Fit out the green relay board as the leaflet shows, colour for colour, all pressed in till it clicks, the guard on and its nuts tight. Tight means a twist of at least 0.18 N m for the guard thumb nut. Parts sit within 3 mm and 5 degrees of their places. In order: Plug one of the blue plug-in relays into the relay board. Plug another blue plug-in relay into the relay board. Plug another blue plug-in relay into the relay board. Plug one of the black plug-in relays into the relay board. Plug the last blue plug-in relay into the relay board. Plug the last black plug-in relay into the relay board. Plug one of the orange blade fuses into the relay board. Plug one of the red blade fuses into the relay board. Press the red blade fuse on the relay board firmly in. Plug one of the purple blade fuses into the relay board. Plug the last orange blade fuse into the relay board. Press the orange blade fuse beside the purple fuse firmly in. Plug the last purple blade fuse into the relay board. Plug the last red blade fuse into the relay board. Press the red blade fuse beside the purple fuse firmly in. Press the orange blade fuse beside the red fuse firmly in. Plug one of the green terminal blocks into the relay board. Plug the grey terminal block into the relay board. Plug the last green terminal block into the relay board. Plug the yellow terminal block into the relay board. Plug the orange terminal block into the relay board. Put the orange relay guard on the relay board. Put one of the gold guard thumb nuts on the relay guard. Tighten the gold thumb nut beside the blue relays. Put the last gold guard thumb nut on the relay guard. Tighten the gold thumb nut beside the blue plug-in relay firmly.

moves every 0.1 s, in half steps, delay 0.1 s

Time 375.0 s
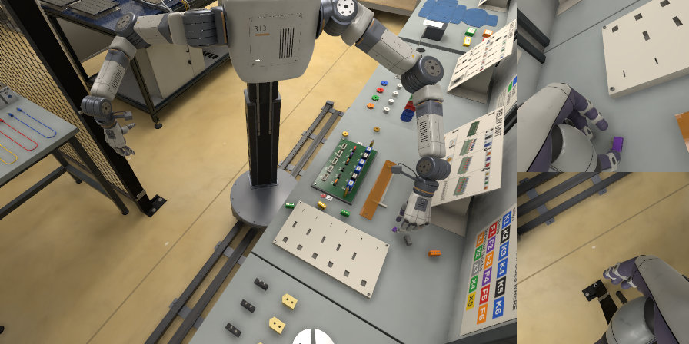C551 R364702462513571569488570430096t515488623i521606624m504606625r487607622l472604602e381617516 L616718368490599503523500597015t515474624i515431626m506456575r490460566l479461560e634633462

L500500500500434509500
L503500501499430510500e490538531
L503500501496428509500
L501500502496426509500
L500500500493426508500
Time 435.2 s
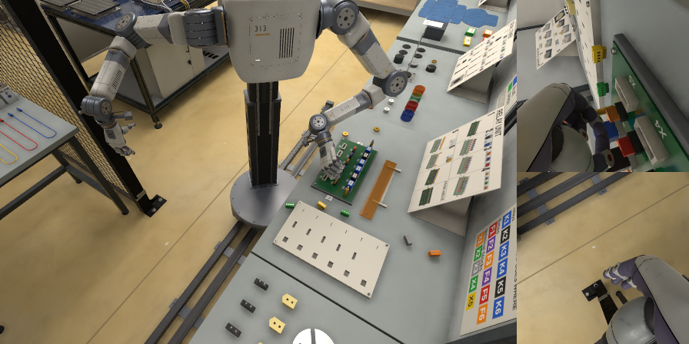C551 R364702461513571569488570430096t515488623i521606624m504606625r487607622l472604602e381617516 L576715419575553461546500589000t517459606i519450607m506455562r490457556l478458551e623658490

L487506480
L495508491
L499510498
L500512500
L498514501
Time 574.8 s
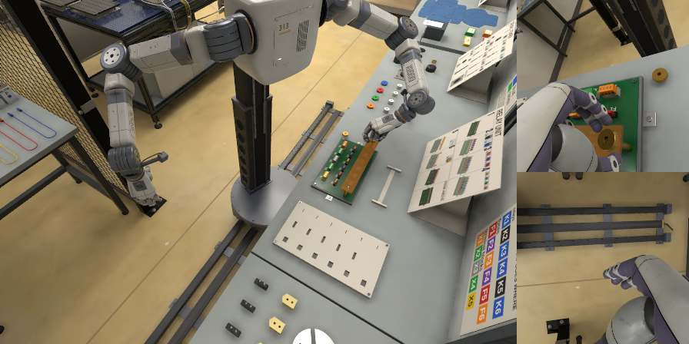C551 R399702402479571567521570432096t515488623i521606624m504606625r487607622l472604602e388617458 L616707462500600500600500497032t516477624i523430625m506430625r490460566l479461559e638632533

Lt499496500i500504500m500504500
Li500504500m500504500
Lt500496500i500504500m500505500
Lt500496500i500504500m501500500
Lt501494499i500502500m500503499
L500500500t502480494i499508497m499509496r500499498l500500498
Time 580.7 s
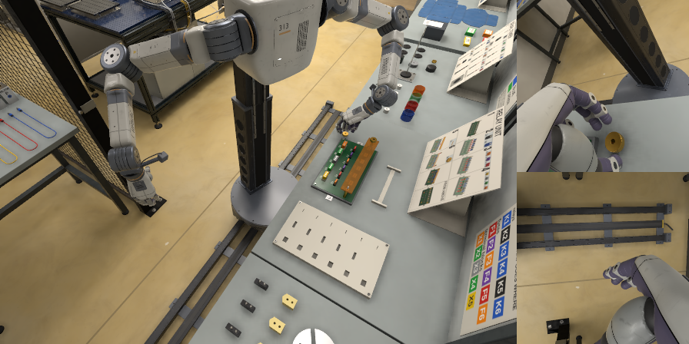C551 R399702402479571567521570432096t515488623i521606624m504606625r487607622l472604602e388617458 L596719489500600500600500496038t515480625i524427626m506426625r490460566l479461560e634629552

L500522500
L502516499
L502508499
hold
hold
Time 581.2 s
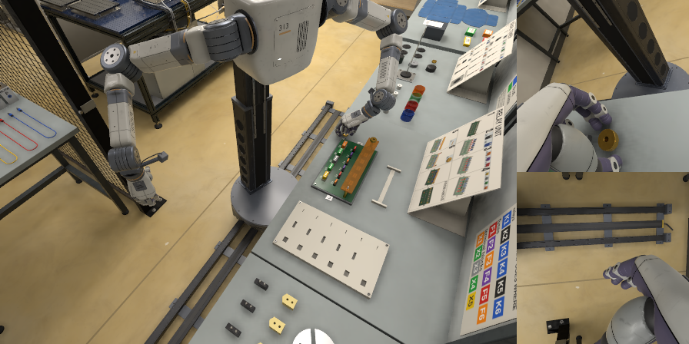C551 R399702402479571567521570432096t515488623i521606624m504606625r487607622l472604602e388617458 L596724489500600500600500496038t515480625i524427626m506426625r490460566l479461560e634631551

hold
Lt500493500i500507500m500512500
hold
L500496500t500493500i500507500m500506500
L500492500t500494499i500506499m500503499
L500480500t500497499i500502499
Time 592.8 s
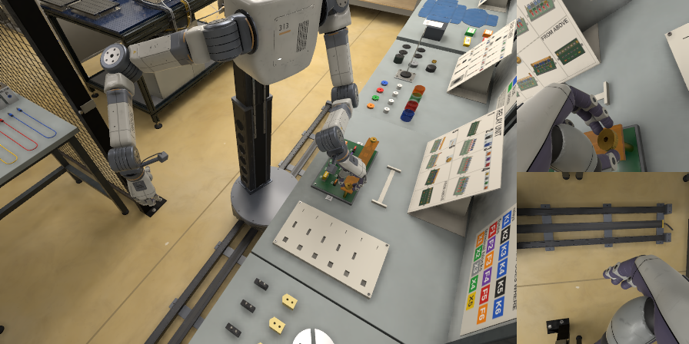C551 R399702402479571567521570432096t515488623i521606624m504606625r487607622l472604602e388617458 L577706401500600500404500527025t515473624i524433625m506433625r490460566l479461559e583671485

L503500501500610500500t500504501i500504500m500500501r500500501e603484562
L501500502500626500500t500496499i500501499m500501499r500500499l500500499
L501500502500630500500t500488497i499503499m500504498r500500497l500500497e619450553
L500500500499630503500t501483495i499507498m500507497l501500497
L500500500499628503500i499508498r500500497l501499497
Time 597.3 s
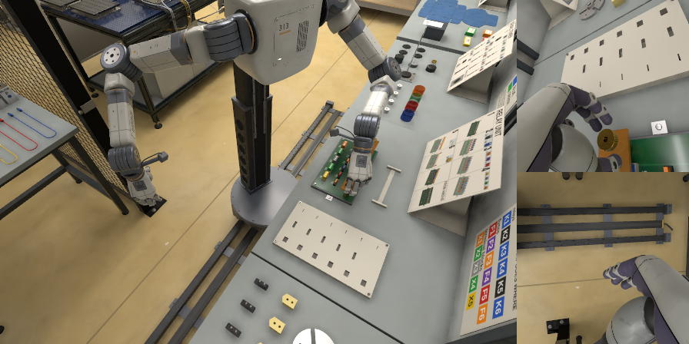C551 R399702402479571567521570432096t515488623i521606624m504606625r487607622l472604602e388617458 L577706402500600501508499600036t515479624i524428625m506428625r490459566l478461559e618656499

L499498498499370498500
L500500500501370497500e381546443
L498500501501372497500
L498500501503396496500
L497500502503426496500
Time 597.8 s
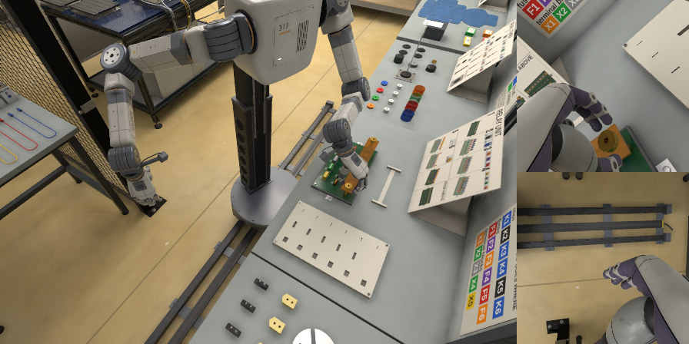C551 R399702402479571567521570432096t515488623i521606624m504606625r487607622l472604602e388617458 L577706401499600499415499553036t515479624i524428625m506428625r490460566l479461559e592670490

L498500501503460498500
L498500501502484499500
hold
hold
hold
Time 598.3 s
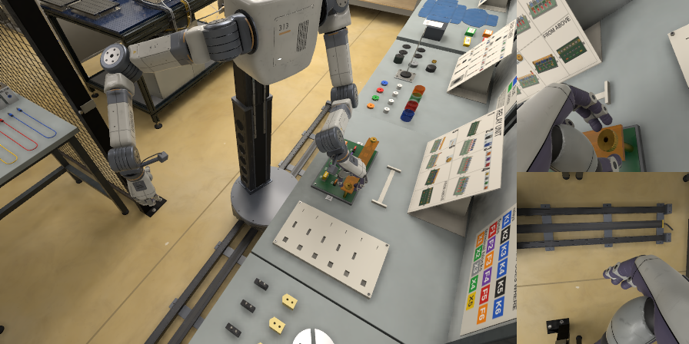C551 R399702402479571567521570432096t515488623i521606624m504606625r487607622l472604602e388617458 L577706401500600500402500521036t515479624i524428625m506428625r490460566l479461559e582671484

hold
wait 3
Lt500489500i499511500m500511500
L499500498t500495499i499502500m500502500
Lt500496500i500503500m500503500
Lt500496500i500504500m500505500
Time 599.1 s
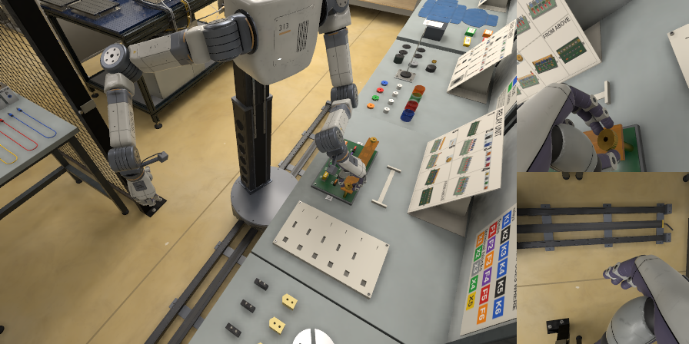C551 R399702402479571567521570432096t515488623i521606624m504606625r487607622l472604602e388617458 L577706401500600500402500522023t515472624i524434625m506434625r490460566l479461559e581671484

Lt500497500i500505500m500505500
Lt500496500i500504500m500502500
Lt500495499i500501500m500502499r500500499
L500500500t501490497i499503498m500505497r500500497l500500498
Lt502485496i499506498m500508497
Lr500500497l501500497
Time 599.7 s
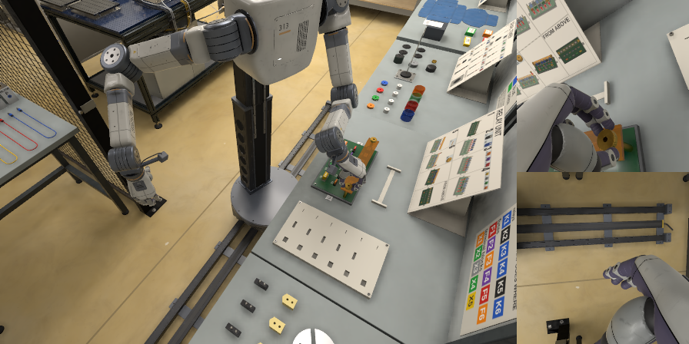C551 R399702402479571567521570432096t515488623i521606624m504606625r487607622l472604602e388617458 L577706401500600500402500522019t515470624i524437625m506435625r490460565l479461559e581671484

L502500499500510500500t501486496i499507498r500500497
L502500499500532500500i499506498l501499497e535498517
L502500499500564500500r500500497
L502500499500598500500
L502500499498620501500t501484495i499506498m500508497r500499497l500500498e611476564
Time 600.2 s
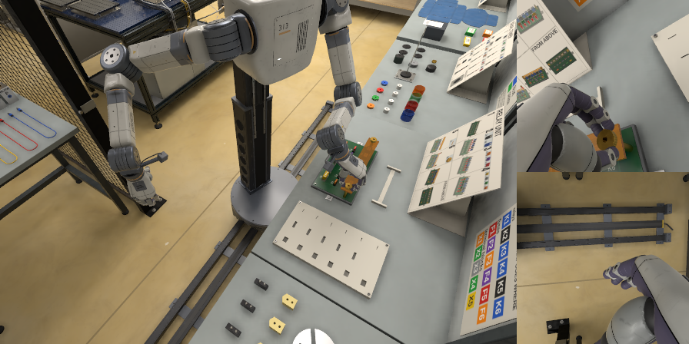C551 R399702402479571567522570432096t515488623i521606624m504606625r487607622l472604602e388617458 L577706401500600500409500541018t515470624i524438625m506436625r490460561l479460555e587670487

L502500499498630501500t501483495l500500498
L502500499498632501500r500499497
L502500499501630502500l500499499e608426525
L502500499499622503500
L502500499499610503500r500499499l500499499
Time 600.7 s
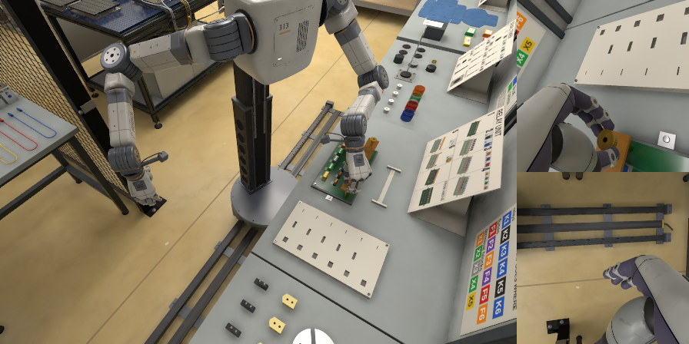C551 R399702402479571567521570432096t515488623i521606624m504606625r487607622l472604602e388617458 L577706402501600501491499600018t515470624i524438625m506437625r490459557l479460552e614660499

L501500497499598503500
L501500497499594503500
L501500497499592503500
L501500497499594503500
L501500497501602502500
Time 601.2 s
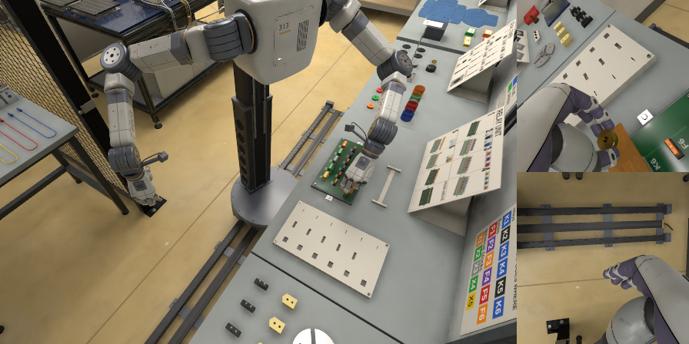C551 R399702402479571567521570432096t515488623i521606624m504606625r487607622l472604602e388617458 L577706402501600500569499572018t516470624i524438625m506437625r490458556l478459551e625645492

L500500496501612502500
L500502496501622502500
L498502497501628502500
L499502498500630500500
L499500498500630500500
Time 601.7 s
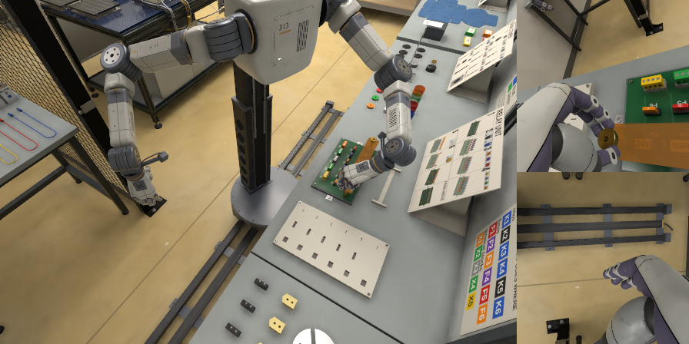C551 R399702402479571567521570432096t515488623i521606624m504606625r487607622l472604602e388617458 L578706401500600500599500486018t517470624i524437625m506437625r490458556l478459551e614640471

L499502498502632499500t498484494r499499499
L499502498502632499500e398462420
L497500499502612499500
L499500498502586499500
L499500498502550499500
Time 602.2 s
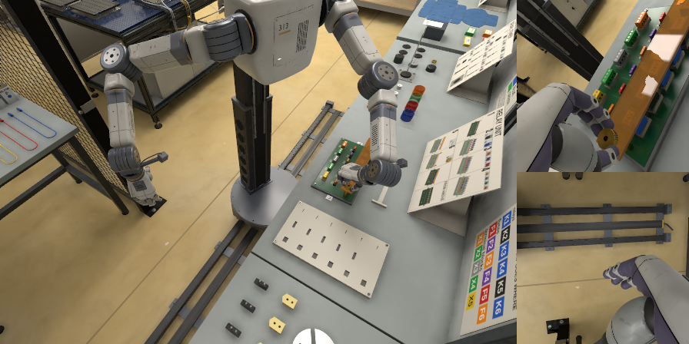C551 R399702402479571567522570432096t515488623i521606624m504606625r487607622l472604602e388617458 L577706401500600499535499407018t516469624i524437625m506437625r490457556l478459551e592632451

L499500498502522499500
hold
Lt498488497i499506499m499507498
Lt498489497i499505499
L498500501500494500500t498493498i499504499m500504498
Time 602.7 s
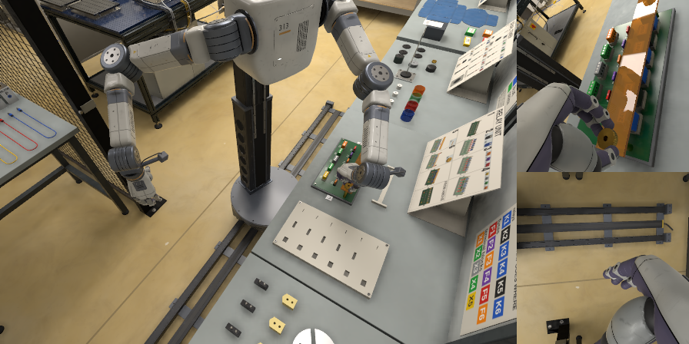C551 R399702402479571567521570432096t515488623i521606624m504606625r487607622l472604602e388617458 L577706401500600500514500401018t516469624i524436625m506436625r490457556l478459551e588631449

L498500501500474500500t500498499i500501499m501501499
L498502501500448500500t500501500i500499500m501498500
L499502498500412500500t501503500i500496500m500496500
L500502500500386500500t501506500i500493500m500493500r500501501l500500501e578522553
L503500501500374500500t500508500i500492500m500493500r500502504l500500503
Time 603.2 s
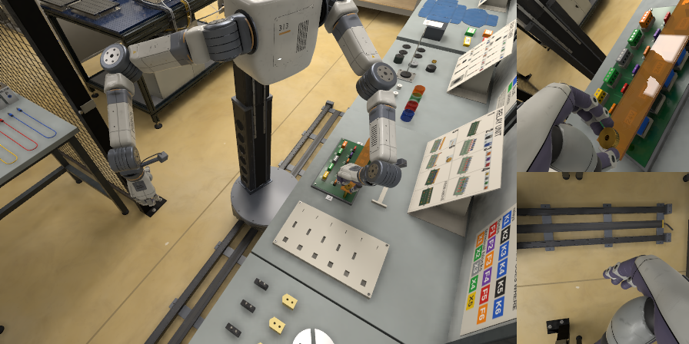C551 R399702402479571567522570432096t515488623i521606624m504606625r487607622l472604602e388617458 L577706401500600500554500416024t516473624i524433625m507433625r490457556l478459551e593633452

L504498503498370501500t499505500i500495500m500496500l500501503
L501500502498368501500i500499500r500501506l501502505e603538610
L501500502498370501500r500501505l501501503
L499498503498374501500r500500504l500500503
L501498502498382501500l500500502
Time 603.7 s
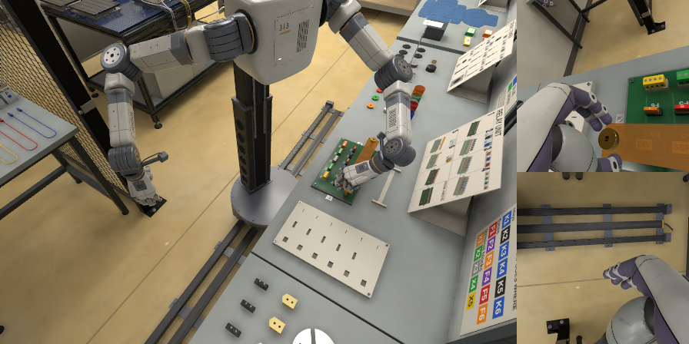C551 R399702402479571567521570432096t515488623i521606624m504606625r487607622l472604602e388617458 L578706401501600501600499509036t515479624i524428625m507428625r490460563l478460557e616641474

L499498503498392501500r500500502
L498500501498402501500l501500501
L498502501498408501500l501500501e511524556
L500500500498410501500r500500501
L498500501498410501500l500501501
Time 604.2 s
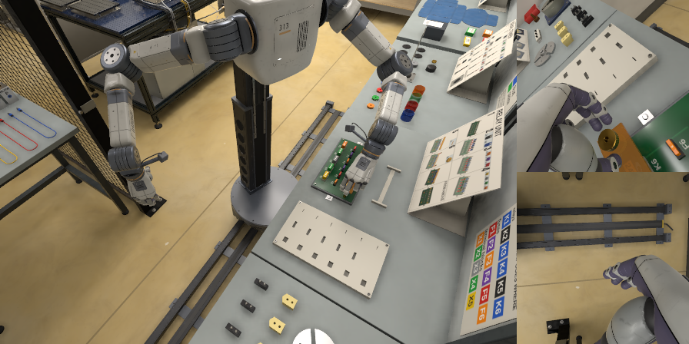C551 R399702402479571567521570432096t515488623i521606624m504606625r487607622l472604602e388617458 L577706401500600501557499582036t515479624i524428625m507428625r490460566l479460559e625645493

L499500498499402498500
L497502499499388498500
L499500498499378498500
L499500498499370498500
L499500498501370497500
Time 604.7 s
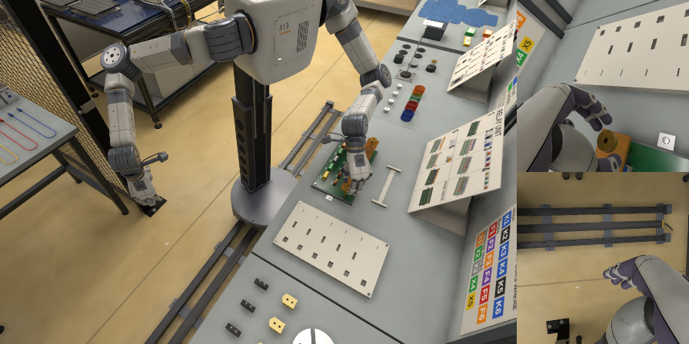C551 R399702402479571567521570432096t515488623i521606624m504606625r487607622l472604602e388617458 L577706401499600500470500595036t515479624i524428625m507428625r490460566l478461560e613661498

L500502500501368497500e379542439
L498500501501380497500
L498500501503404496500
L497500504503434498500
L499502503503468498500
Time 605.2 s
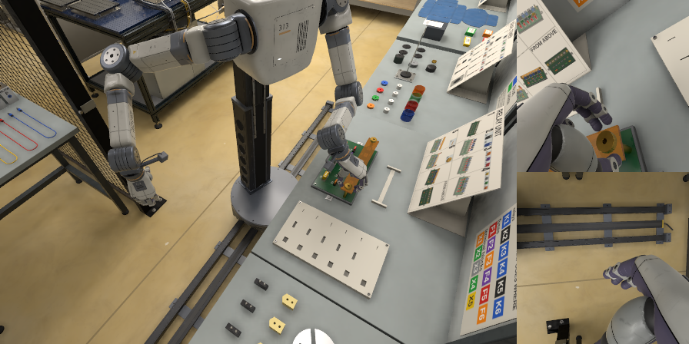C551 R399702402479571567521570432096t515488623i521606624m504606625r487607622l472604602e388617458 L577706401500600499405500530036t515479624i524428625m507428625r490460566l478461560e586670486

hold
hold
L500500500500500500500
Lt500497500i500503500m500504500
Lt500494500i500506500m500506500
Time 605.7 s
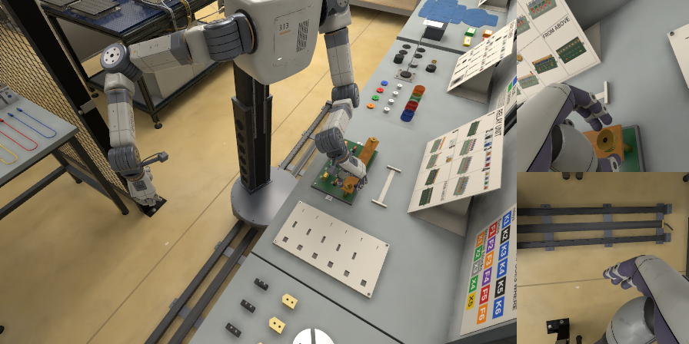C551 R399702402479571567521570432096t515488623i521606624m504606625r487607622l472604602e388617458 L577706401500600500402500521036t515479624i524428625m507428625r490460566l478461560e582670484

L500498500i499502500m500503499r500500499l501500499
Lt500494500i500504500m500505500r501500500l501500500
Lt500497500i500504500m500505500r501500500
Lt500502500r500500501
Li500504500m500501500r499500500
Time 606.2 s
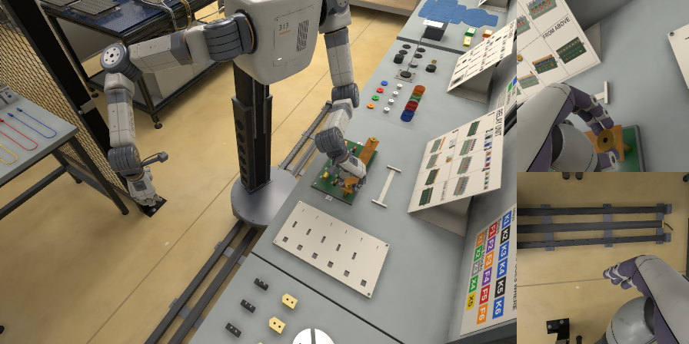C551 R399702402479571567521570432096t515488623i521606624m504606625r487607622l472604602e388617458 L577706401500600500402500521022t515472624i524435625m507435625r491460566l479461560e582670484

Lt500494499i499501500m500502499r499500499l500500499
Lt501488498i499503499m500505498r500500497l500500498
Lt501488498l501500497
Li500504499m499506498r500500497
L500500500500518500500t501488497i499505498m499508497r500500497l501500497
L502500499500540500500r500500497e542498522
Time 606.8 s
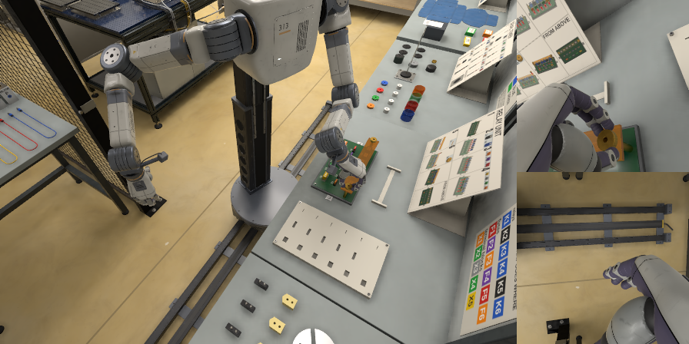C551 R399702402479571567521570432096t515488623i521606624m504606625r487607622l472604602e388617458 L577706401500600500402500521019t515471624i523437625m506436625r490460563l479461557e582670484

L502500499500576500500t501488497i499505499r500500497l500500498
L502500499500606500500t500487497m500507498r500500497l500500498
L502500499500626500500t500485496i500506499l500499498e616468564
L502502499500630500500t500483495m500508497r500499498l500499498
L502502499501632502500i499506498r500499498
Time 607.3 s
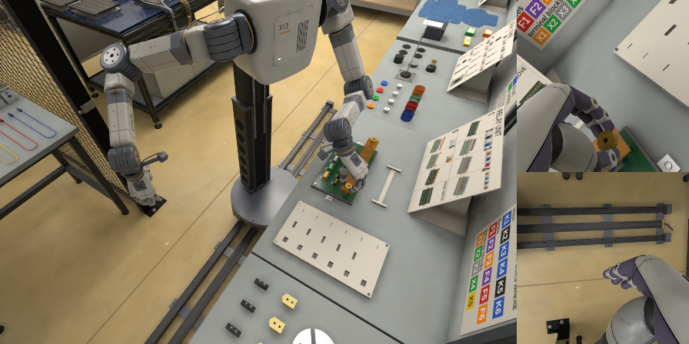C551 R399702402479571567522570432096t515488623i521606624m504606625r487607622l472604602e388617458 L577706401501600500437500577018t516471624i523438625m506438625r490460559l479461553e600667494

L502502499499630503500l500499499e603424520
L502500499499620503500r499499499
L502500499499604503500
L502500499499596503500
L502500499499594503500t499483494r500498499l500499499
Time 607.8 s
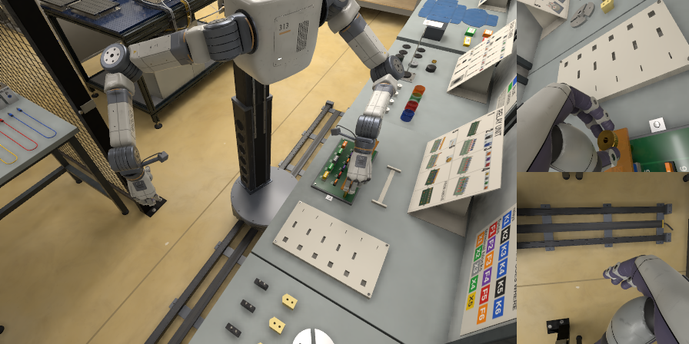C551 R399702402479571567521570432096t515488623i521606624m504606625r487607622l472604602e388617458 L577706402501600501534499594018t516471624i523438625m506438625r490459557l479459552e622650497

L503502498499594503500
L503502496501594502500
L501500497501602502500
L501500497501610502500t498484495
L501502497501620502500e441474398
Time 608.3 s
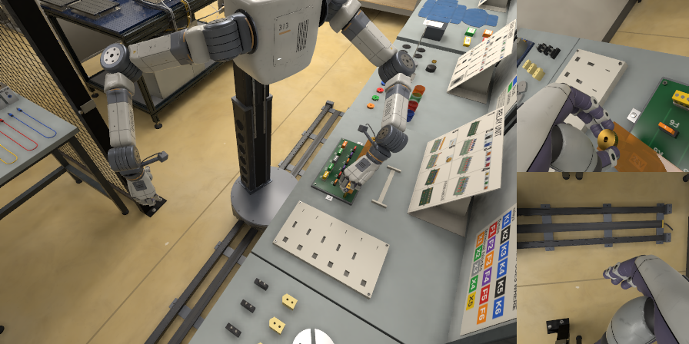C551 R399702402479571567521570432096t515488623i521606624m504606625r487607622l472604602e388617458 L578706402501600500591499541017t516470624i523438625m506438625r490457556l478458551e623642485

L500502496500626500500
L501502497500630500500
L499500498502630499500
L499500498502632499500t497485495
L498500497502628499500e399466426
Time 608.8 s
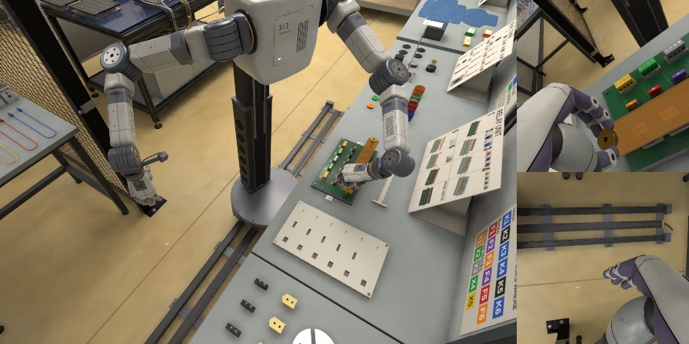C551 R399702402479571567521570432096t515488623i521606624m504606625r487607622l472604602e388617458 L578706401500600499581500441017t516470624i523437625m506437625r490457556l478458551e604635460

L498500497502608499500
L499500498502580499500
L497500499502546499500
hold
hold
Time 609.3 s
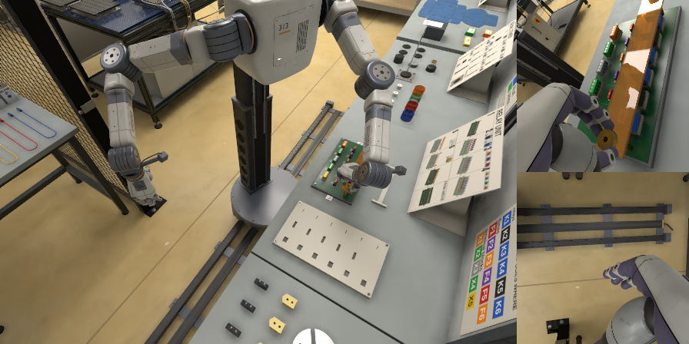C551 R399702402479571567522570432096t515488623i521606624m504606625r487607622l472604602e388617458 L578706401499600500516500401018t515470624i523437625m506437625r490457556l478458551e590630449

hold
L497500499500478500500t498488497i499506499m500507498
L497500499500452500500t499495499i500502499m500503499
L497502499500416500500t500501500i500499500m500499500
L497502499500390500500t501503500i500497500m500497500e574518546
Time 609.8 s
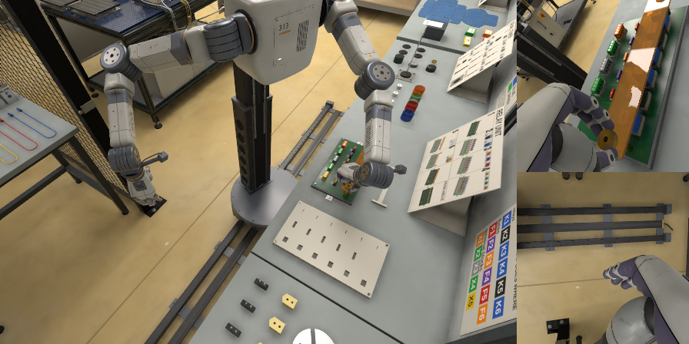C551 R399702402479571567521570432096t515488623i521606624m504606625r487607622l472604602e388617458 L578706401500600500528500404018t514470624i524437625m506436626r490457556l478458551e590631450

L499502498500374500500t500504500i499495500m500495500
L503500501500372500500t501507500i499492500m500492500r500502504l500501501
L503500501498370501500r500501504l501502505e602536605
L504500503498370501500i500497500r500503504l500501504
L501498502498376501500t500501500r500501505l501501506
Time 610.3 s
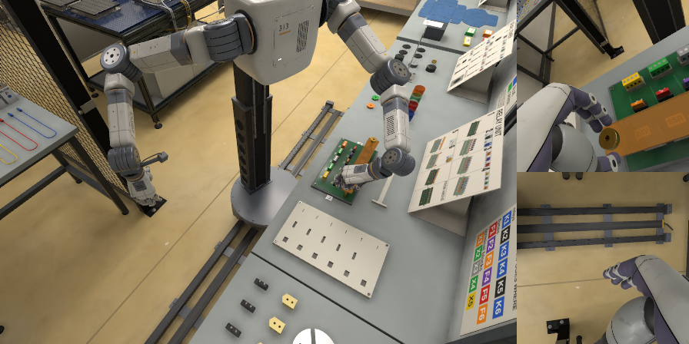C551 R399702402479571567521570432096t515488623i521606624m504606625r487607622l472604602e388617458 L577706401501600501596499472034t515478624i523428625m506428626r490459559l478460552e611638467

L501498502498382501500r500501505
L500498500498392501500r500499503l501501504
L498500501498402501500r500500502l500500502
L498502501498412501500
L498500501498414501500r500500501
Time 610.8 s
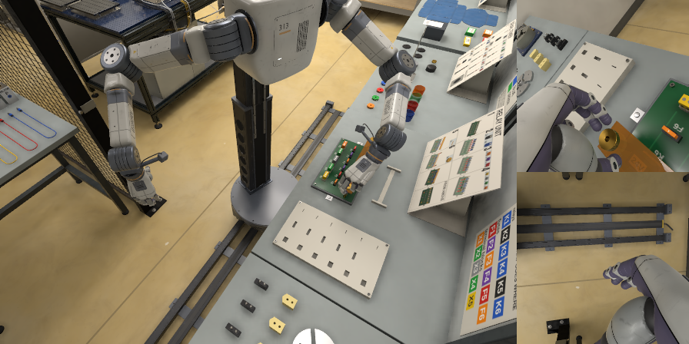C551 R399702402479571567521570432096t515488623i521606624m504606625r487607622l472604602e388617458 L578706401500600501578499563036t515479624i523428625m506427626r490460565l479461559e625642489

L498500501498412501500e488542541
L500500500499410498500
L500500500499398498500
L499500498499386498500
L499500498500376500500
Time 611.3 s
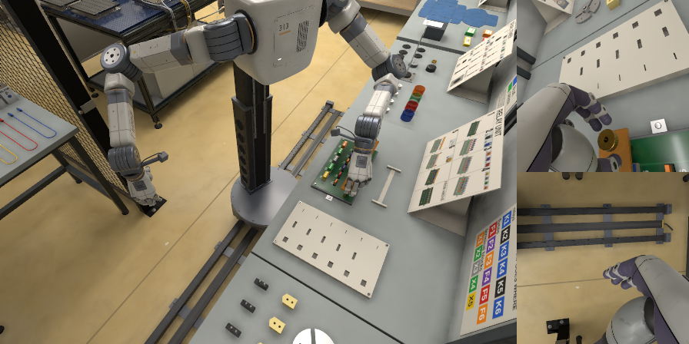C551 R399702402479571567521570432096t515488623i521606624m504606625r487607622l472604602e388617458 L577706401500600500513500599036t515479624i523428625m506427626r490460566l479461560e621653498

L499500498499370498500e396566466
L500500500501370497500
L500502500501370497500
L498502501502388499500
L497502502503414498500e420508446
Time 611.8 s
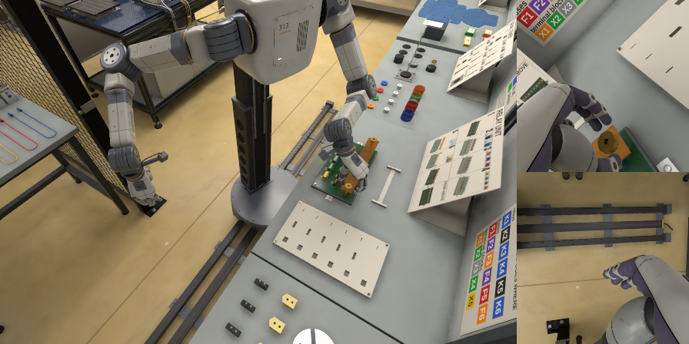C551 R399702402479571567521570432096t515488623i521606624m504606625r487607622l472604602e388617458 L577706401499600499419500559036t515479624i523428625m506427626r490460566l479461560e596668490

L499502503503450498500
L499502503503478498500
hold
L498500501
hold
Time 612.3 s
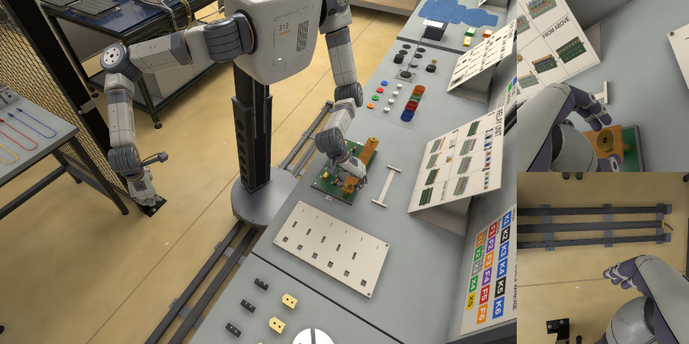C551 R399702402479571567521570432096t515488623i521606624m504606625r487607622l472604602e388617458 L577706401500600500402500521036t515479624i523428625m506427626r490460566l479461560e585669483

Lt500493500i500508500m500509500
L500500500t500498500i500501500m500502499
Li500501500m500502499
L501500502t500497500i500505500m500505500
Lt500497500i500505500m500504500
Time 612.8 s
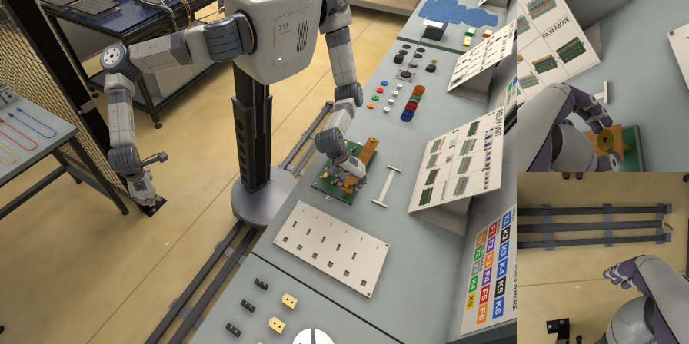C551 R399702402479571567521570432096t515488623i521606624m504606625r487607622l472604602e388617458 L577706401500600500402500521030t515476624i523431625m506431625r490460566l479461560e585669483

Lt500496500i500505500m500504500
Lt500496500i500504500m500503500
hold
L500500500500506500500i500502499m500501499
L500500500500526500500t501491498i499504498m500504498r500500498l500500498
